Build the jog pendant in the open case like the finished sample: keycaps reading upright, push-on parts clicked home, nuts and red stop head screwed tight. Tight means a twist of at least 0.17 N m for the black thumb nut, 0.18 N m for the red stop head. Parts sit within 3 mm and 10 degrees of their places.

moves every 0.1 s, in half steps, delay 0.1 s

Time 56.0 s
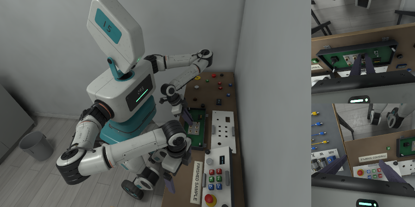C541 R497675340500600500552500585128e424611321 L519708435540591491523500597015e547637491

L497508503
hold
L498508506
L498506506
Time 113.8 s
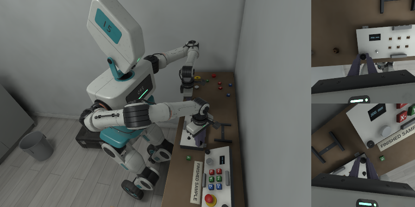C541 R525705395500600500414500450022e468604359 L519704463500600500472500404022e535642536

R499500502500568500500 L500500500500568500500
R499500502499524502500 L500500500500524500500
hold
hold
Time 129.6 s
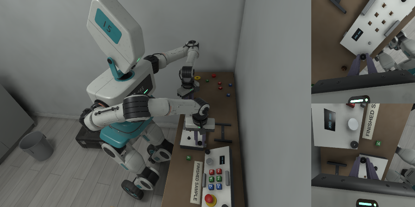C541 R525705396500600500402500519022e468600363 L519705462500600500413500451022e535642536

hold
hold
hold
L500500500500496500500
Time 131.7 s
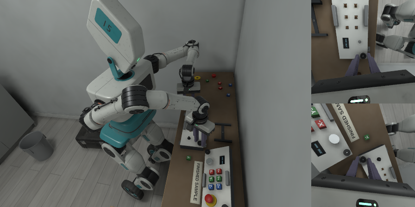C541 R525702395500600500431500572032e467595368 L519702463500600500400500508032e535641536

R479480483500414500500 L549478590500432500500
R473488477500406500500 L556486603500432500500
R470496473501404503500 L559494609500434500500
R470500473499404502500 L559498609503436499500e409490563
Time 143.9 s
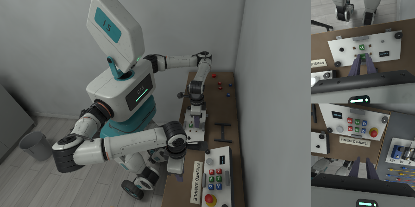C541 R497675339500600500477500403023e423601325 L525702425500600500523500597019e547643496

L500510500
L500512500
L500514500
L500520500
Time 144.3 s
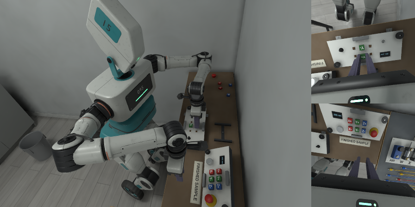C541 R497675339500600500477500403023e423601325 L525704425500600500523500597019e547643496

L499524502500500500500
L499526502
L499520502
L499514502
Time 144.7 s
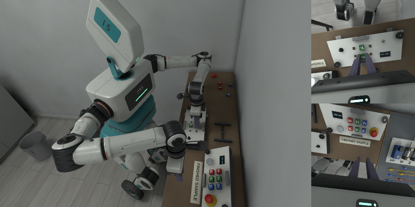C541 R496675340500600500477500403023e423601325 L525704425501600500523500597019e547644496

L499508502
L500502500
hold
L500502500
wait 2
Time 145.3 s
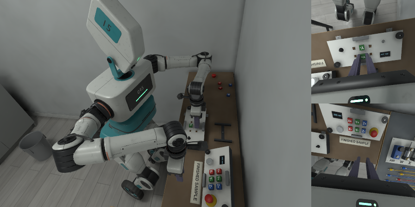C541 R497675339500600500477500403023e423601325 L525703425500600500523500597019e547644496

hold
L500504500
L500506500
hold
L500508500
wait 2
L498506499
L497506501
L499506502
L501508503
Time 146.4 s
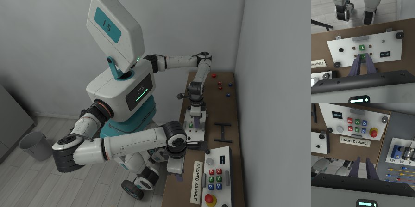C541 R497675339500600500477500403023e423601325 L525704425501600500523500597019e547644496

hold
L502506501
hold
L503508499
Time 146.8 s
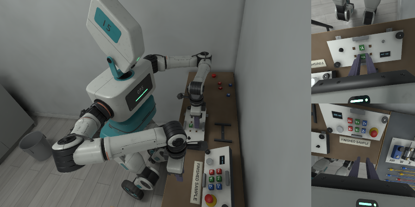C541 R497675339500600500477500403023e423601325 L525704425500600500523500597019e547644497

hold
L501506498
L499506497
hold
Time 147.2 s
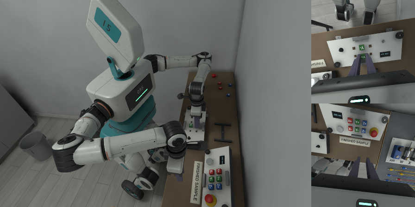C541 R497675339500600500477500403023e423601325 L525704425500600500523500597019e547644496

L497506497
L496506499
L496508500
L497506503
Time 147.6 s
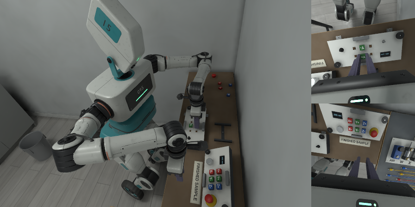C541 R497675339500600500477500403023e423601325 L525704424501600500523499597019e547644496

L496506505
hold
L501504503
L502504501
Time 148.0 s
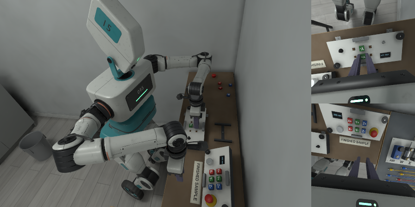C541 R497675339500600500477500403023e423601325 L525704425501600500523500597019e547644496

hold
L500506500
L500508500
hold
hold
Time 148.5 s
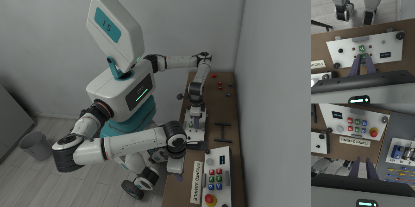C541 R497675339500600500477500403023e423601325 L525704425501600500523500597019e547644497

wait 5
L500506500
hold
L499506502
hold
L501506503
L503506503
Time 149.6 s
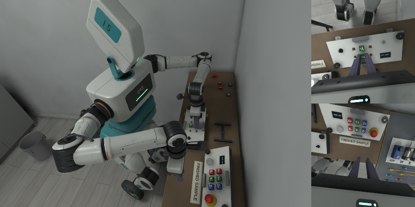C541 R497675339500600500477500403023e423601325 L525704425501600500523500597019e547644497

L504508501
L503508499501500498500
L503506499
L501506498
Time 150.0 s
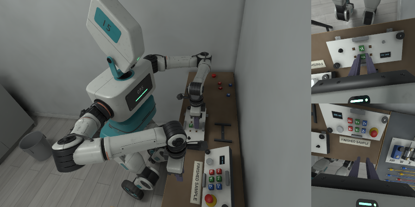C541 R497675339500600500477500403023e423601325 L525704425501600500523500597019e547644497

L501506496
L499506497
hold
L496506500
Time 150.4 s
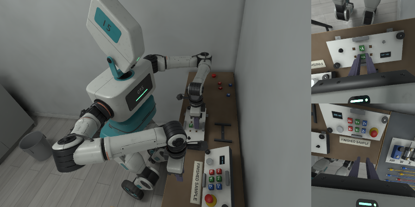C541 R497675339500600500477500403023e423601325 L525704425501600500523500597019e547644496

hold
L497508503
L497506503
L498506506
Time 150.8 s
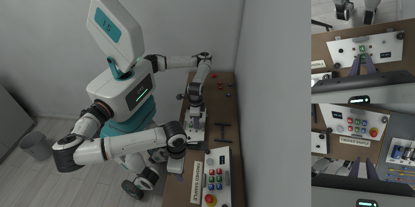C541 R497675339500600500477500403023e423601325 L525704425502600499523500597019e547644496

L497508507
L500508506
L502506507
L501508509
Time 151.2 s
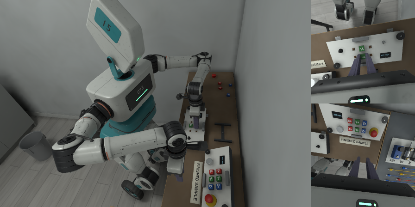C541 R497675339500600500477500403023e423601325 L525704425502600499523501597019e547644497

L503508508
L504508506
L506508507
L507506505
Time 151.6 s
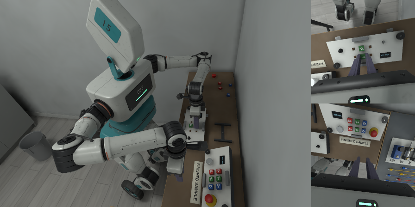C541 R497675339500600500477500403023e423601325 L525705425501600499523501597019e547644498

L509508505
L507508503
L508506501
hold
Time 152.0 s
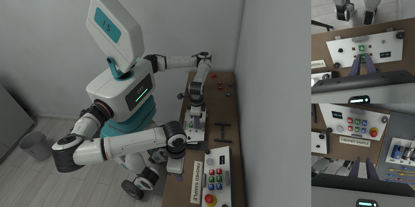C541 R497675339500600500477500403023e423601325 L525705425500600499524501597019e547644498

L507508498
L505506498
L503506497
L504506495
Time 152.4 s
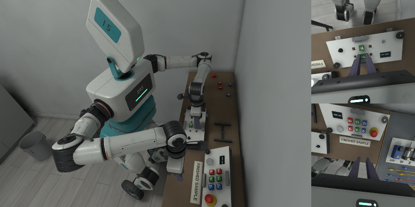C541 R497675339500600500477500403023e423601325 L525705425500600500523500597019e547644497

L502506494
L500506494
L498506495
L497506497
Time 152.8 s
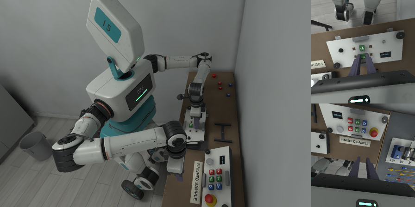C541 R497675339500600500477500403023e423601325 L525705425501600501523499597019e547644496

L497506497
L494506498
L492506499
hold
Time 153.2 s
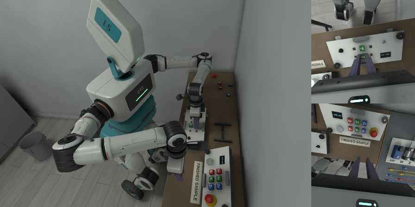C541 R497675339500600500477500403023e423601325 L525704425502600500523499597019e547644495

L493506502
L492506503
L494506504
L493508506
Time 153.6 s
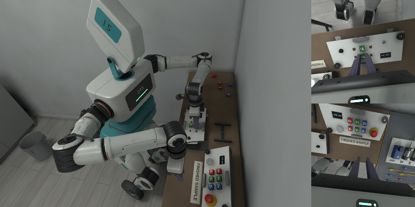C541 R497675339500600500477500403023e423601325 L525704425503600499523500597019e547644496

L493508508
L494508510
L496508511
L496508511
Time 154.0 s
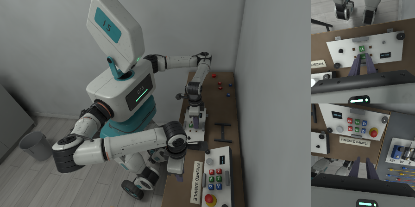C541 R497675339500600500477500403023e423601325 L525704425503600498523501597019e547644497

L498508512
L499508513
hold
L502508511
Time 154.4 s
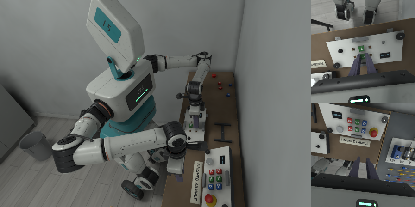C541 R497675339500600500477500403023e423601325 L525704425502600498523502597019e547644498

hold
L505508510
L507508509
hold
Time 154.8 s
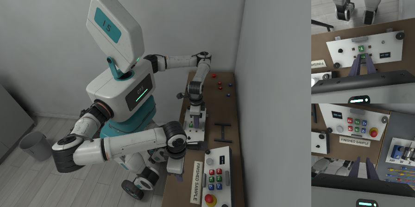C541 R497675339500600500477500403023e423601325 L525704425501600498523502597019e547644499

L510508508
L511508504
L511508504
L512508502
